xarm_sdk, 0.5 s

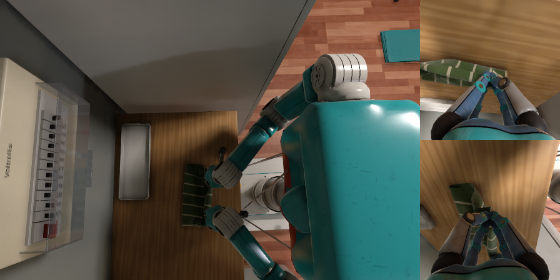R 325 -80 68, 20 -1 -98, -53 84 -12, 4, tips 0 -9 123, 6 0 127, 0 9 125, -7 0 125. L 331 59 69, 20 -1 -98, -76 63 -17, 0, tips 0 4 126, 6 0 128, 0 -6 125, -8 0 123. Base. Camera 337 -31 1111, -1 -18 -98, -100 5 0
right.set_servo_cartesian([325.3, -80.3, 67.9, -173.0, 9.5, -146.4])
right.set_gripper_position(26)
right.move_thumb(0.0, -8.8, 123.0)
right.move_index(6.2, 0.0, 126.9)
right.move_middle(0.0, 8.5, 125.0)
right.move_ring(-7.3, 0.0, 124.8)
left.set_servo_cartesian([331.5, 58.7, 68.8, -170.4, 6.9, -128.3])
left.set_gripper_position(0)
left.move_thumb(0.0, 3.7, 125.5)
left.move_index(6.5, 0.0, 127.9)
left.move_middle(0.0, -6.0, 124.6)
left.move_ring(-7.5, 0.0, 122.8)
base.move(0.0, 0.0, 0.0)

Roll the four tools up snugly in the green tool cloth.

right.set_servo_cartesian([405.6, -85.3, 73.4, -171.0, 12.1, -146.0])
right.set_gripper_position(0)
right.move_thumb(0.0, 1.1, 117.9)
right.move_index(-14.4, 0.0, 115.0)
right.move_middle(0.0, -9.9, 114.3)
right.move_ring(9.1, 0.0, 114.2)
left.set_servo_cartesian([418.6, 56.5, 74.4, -167.3, 9.1, -127.8])
left.move_thumb(0.0, -10.7, 116.7)
left.move_index(-16.4, 0.0, 116.0)
left.move_middle(0.0, 10.9, 113.7)
left.move_ring(5.4, 0.0, 115.3)
